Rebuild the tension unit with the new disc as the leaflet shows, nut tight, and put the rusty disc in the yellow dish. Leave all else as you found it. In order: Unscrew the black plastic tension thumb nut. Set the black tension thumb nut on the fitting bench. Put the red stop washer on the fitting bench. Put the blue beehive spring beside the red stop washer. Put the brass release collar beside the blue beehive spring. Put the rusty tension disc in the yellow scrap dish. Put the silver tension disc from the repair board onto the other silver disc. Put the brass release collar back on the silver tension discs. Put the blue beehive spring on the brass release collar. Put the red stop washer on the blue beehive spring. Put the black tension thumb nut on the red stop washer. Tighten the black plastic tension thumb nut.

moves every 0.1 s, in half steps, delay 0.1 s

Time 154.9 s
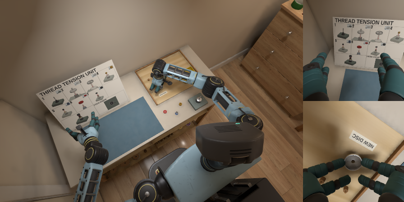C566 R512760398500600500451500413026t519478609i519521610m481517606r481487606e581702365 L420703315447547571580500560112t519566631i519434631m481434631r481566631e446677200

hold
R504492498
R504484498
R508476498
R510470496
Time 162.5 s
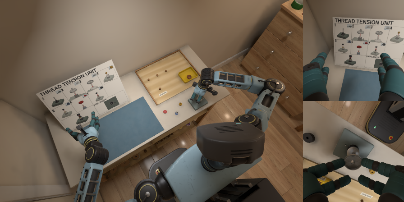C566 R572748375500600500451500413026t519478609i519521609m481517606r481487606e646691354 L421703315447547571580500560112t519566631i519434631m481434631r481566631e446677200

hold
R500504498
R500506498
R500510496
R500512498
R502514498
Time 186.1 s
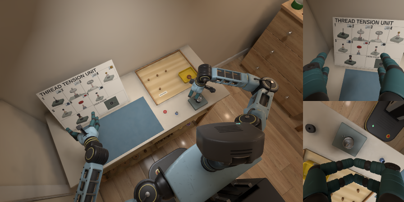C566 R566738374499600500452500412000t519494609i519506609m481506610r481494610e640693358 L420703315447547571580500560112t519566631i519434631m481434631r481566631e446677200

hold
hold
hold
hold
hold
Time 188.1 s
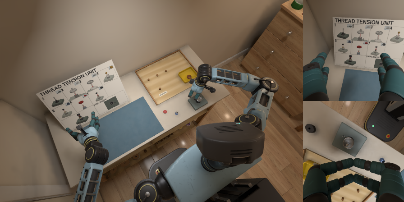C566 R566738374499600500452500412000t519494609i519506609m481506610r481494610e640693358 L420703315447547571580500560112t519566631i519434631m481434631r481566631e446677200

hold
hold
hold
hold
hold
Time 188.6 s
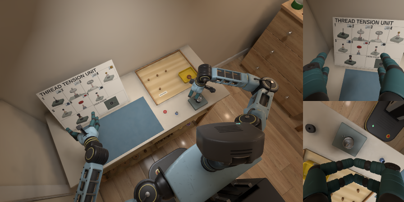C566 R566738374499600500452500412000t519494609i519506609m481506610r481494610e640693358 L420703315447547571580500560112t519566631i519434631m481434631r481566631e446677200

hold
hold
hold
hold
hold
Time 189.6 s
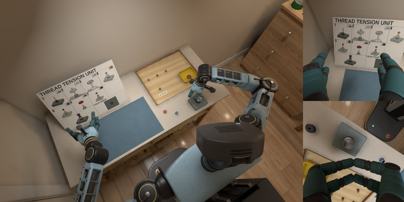C566 R566738374499600500452500412000t519494609i519506609m481506610r481494610e640693358 L420703315447547571580500560112t519566631i519434631m481434631r481566631e446677200

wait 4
R502498498500502500500
R510484498500508500500t500499503i500500502m500498501r500502501
R518466500500514500500t500487513i500514513m500512512r500488512
R528448502500522500500t500471518i500530519m500529517r500471517
R536436506500528500500t500469514i500534516m500534515r500466515
R546432508500534500500t500477508i500525509m500527509r500473509
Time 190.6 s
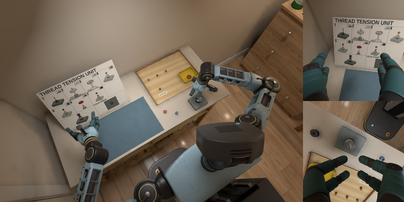C566 R568733374499600500445500416034t518474625i519524624m481522624r481478624e642691357 L420703315447547571580500560112t519566631i519434631m481434631r481566631e446677200

R556430510500538500500t500488503r500485503
R566432514500540500500
R574436518500540500500
R580442522500538498500
R580450522500536498500
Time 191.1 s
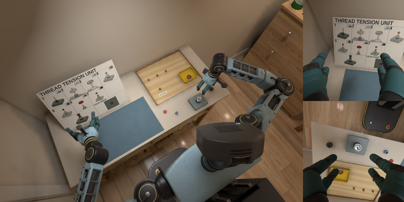C566 R580720377499600500426500433069t518457629i519543629m481543630r481457629e649683352 L420703315447547571580500560112t519566631i519434631m481434631r481566631e446677200

R574458522500532498500
R564468518500528500500
R544478514
R526488508500510500500
R510494502
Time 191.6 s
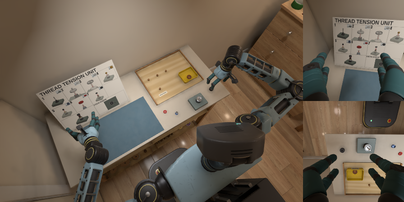C566 R592714381499600501415500448069t518457629i519543629m481543630r481457629e657675343 L421703315447547571580500560112t519566631i519434631m481434631r481566631e446677200

hold
hold
hold
R506498496500494500500t500494502i500506502m500506502r500494502 L502498496498500498500
R512498496500486500500t500482502i500518502m500518502r500482502 L500500494496500498500
R518498496500478500500t500482501i500520501m500520501r500480501 L500500492494502496500
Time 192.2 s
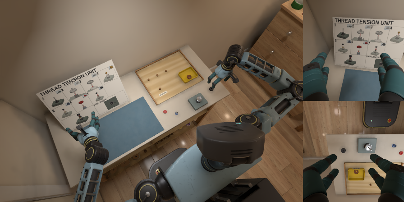C566 R593713382500600500414500448073t518455630i519544630m481544630r481456630e657674343 L421703315447547571580500560112t519566631i519434631m481434631r481566631e446677200

R520498494500474500500t500486500i500515500m500515500r500485500 L502500490492502494500
R522496494500472500500 L502498490490502494500
R522496494500470500500t500498500 L502498490490500494500
R524496494500468500500 L502498490490500494500
R526496494500466498500 L502500488488500492500
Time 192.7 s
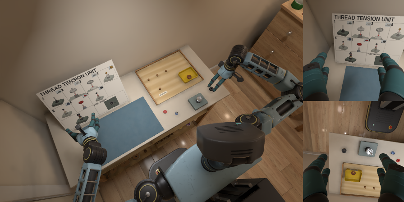C566 R596713381499600500424500435112t518435631i519564631m481564631r481436631e659671339 L421703314449552568581500559112t519566631i519434631m481434631r481566631e446677200

R528496492500464498500 L502500488488500492500
R530496492500462500500 L502500486488502492500
R532496492500460500500 L502500486486502492500
R532496492500458500500 L502498486486502490500
R534496492502456500500 L502498486486502490500
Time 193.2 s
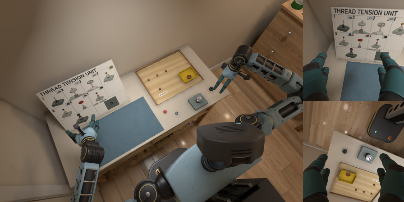C566 R602712380500600500442500418112t518436631i519565631m481565631r481435631e662668334 L421704312453560564581501559112t519566631i519434631m481434631r481566631e446676200

R534498492500454500500e512488466 L502500486486502490500
R536496492500452500500 L500500484484502490500
R538494490500452500500 L502500484484502490500
R538494490500452500500 L500500484484500490500
R538496490500450498500 L500498484484500488500
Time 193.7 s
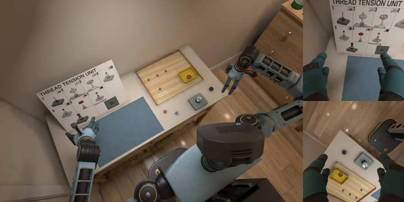C566 R608712379499600500470500405112t518436631i519565631m481565631r481435631e664665327 L421704309458569558582501558112t519566631i519434631m481434631r481566631e445676201

R540496492500448498500 L500498484484502488500
R540496492500448498500 L500498484482502488500
R542496492500448500500 L502500484482502488500
R542496492500446500500 L502500484482502488500
R542494490500446500500 L502500484482502488500
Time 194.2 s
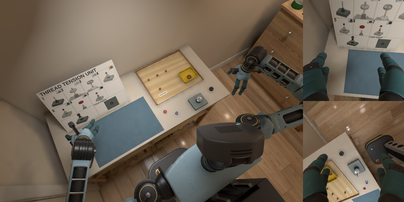C566 R616711378500600500504500400112t518436631i519565631m481565631r481435631e666662320 L421704306464579551582501557112t519566631i519434631m481434631r481566631e443676203

R542494490500446500500 L502500484482502490500
R542494490500446500500 L502502484482502490500
R542494492500444500500e506504470 L502502484482502488500
R542496492502444498500 L502500484482502488500
R540496492502444498500 L502500484482502488500
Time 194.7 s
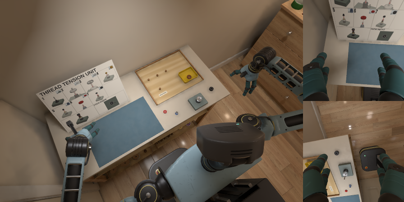C566 R624710376499600500539500408112t518436631i519565631m481565631r481435631e667661313 L422705303471586541583501555112t519566631i519434631m481434631r481566631e441676206

R540498492500446498500 L502500484482502488500
R542496492500446500500 L502500482482502488500
R542496490500448500500 L502500484482502488500
R540496490500448500500 L502498484482502490500
R538496490500450500500 L502500486482502490500
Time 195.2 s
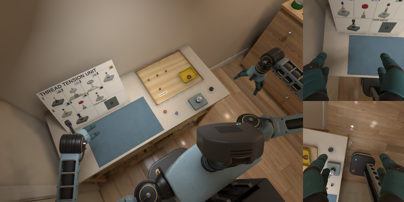C566 R631710375500600500570500428112t518436631i519565631m481565631r481435631e668662308 L422705300479593531584501554112t519566631i519434631m481434631r481566631e439676210

R538496492500450498500 L500500486484502490500
R538496492500452498500 L500500486484500490500
R538496492500452498500e502510482 L500500486484500490500
R536496492500454500500 L500500486484500490500
R534496492500456500500 L502500486486502490500
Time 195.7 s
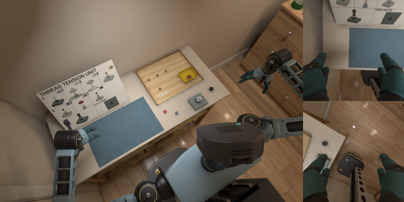C566 R639709374500600500589500455112t518436631i519565631m481565631r481435631e668662303 L422705297486597521585501553112t519566631i519434631m481434631r481566631e437675213

R532496492500458500500 L502500488486502492500
R532496492500458500500 L502500486486502492500
R530498492500460500500 L502500486486502492500
R530498492500462500500 L500500488488502492500
R528498492500464500500 L500500490488500492500
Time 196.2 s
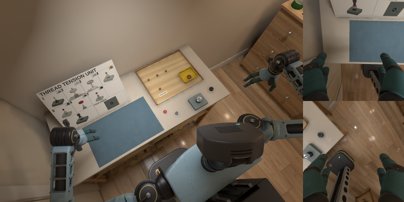C566 R645708372500600500599500483112t518436631i519565631m481565631r481435631e668664300 L423705295492599511585501552112t519566631i519434631m481434631r481566631e436675217

R526498492500466498500 L500502490488500492500
R524498492500468498500 L502502490490500494500
R522498494500470498500 L500502490490502494500
R522496494500474500500 L500500490492502494500
R518496496500476500500 L500500492492502496500
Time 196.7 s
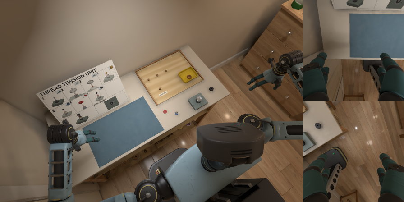C566 R650708371500600500600500506112t518436631i519565631m481565631r481435631e668664298 L423706293497600504586500552112t519566631i519434631m481434631r481566631e435675219

R514498498 L500500494494500496500
R508498498500490500500
hold
hold
hold
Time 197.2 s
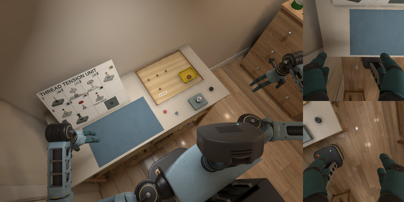C566 R652708371500600500599500517112t518436631i519565631m481565631r481435631e668665297 L423706292500600500586500551112t519566631i519434631m481434631r481566631e435676220

hold
R482500504500504500500t500511500i500488500m500488500r500512500
R464500510500508500500t500503501i500495502m500495502r500506502e504506522
R444500516500512500500t500502500i500497500m500498500r500504500
R434500520500514500500t500503499i500497499m500498499r500504499
R424502520500516500500t500503499i500498499m500499499r500503499
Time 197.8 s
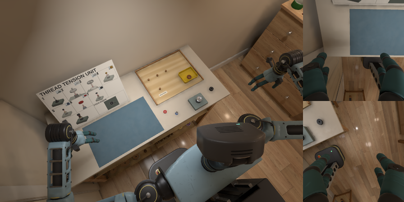C566 R648708372501600500599500514102t518440632i519559632m481559632r481442632e668665300 L423706292500600500586500551112t519566631i519434631m481434631r481566631e435675220

R418502520500518500500t500503499i500497499m500498499r500504499
R410502522502520502500t500503500i500497500m500497500r500502500
R406500526502522502500i500497500m500496500
R400500528500522502500t500503501i500496501m500496501r500505501
R394500530500522502500t500507501i500491501m500491501r500510501
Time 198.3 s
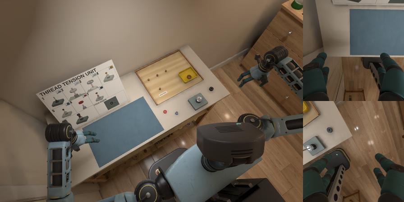C566 R632708377501600500600499502092t518446631i519554631m481555631r481447631e668665310 L423706292500600500586500551112t519566631i519434631m481434631r481566631e435675220

R388504530500524502500t500501500i500498500m500499500r500502500
R382506531500526502500t500498499i500502499m500501499r500496499
R380506531502526502500
R380506533502528502500
R378506535502528502500
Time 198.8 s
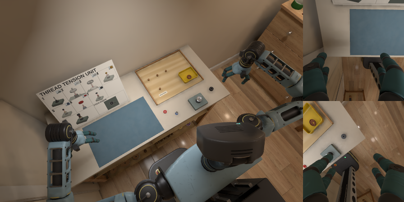C566 R611709383501600500599499485088t518447631i519552631m481552631r481448631e664669330 L423706292500600500586500551112t519566631i519434631m481434631r481566631e435675220

R376506537500528502500
R372504539500528502500
R368504539500530500500
R366506539502530500500e390536596
R366510539502530500500e390512582
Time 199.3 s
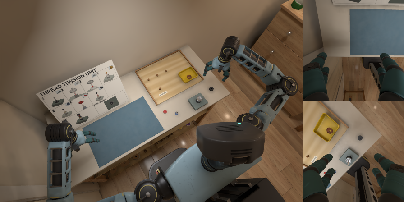C566 R587710391500600499594500467090t518447631i519553631m481553631r481447631e648680353 L423706292500600500586500551112t519566631i519434631m481434631r481566631e435675220

R368512541502530500500e390494570
R370516543504530500500e394482558
R376520543504530500500
R380522543504528502500
R382524543504528502500
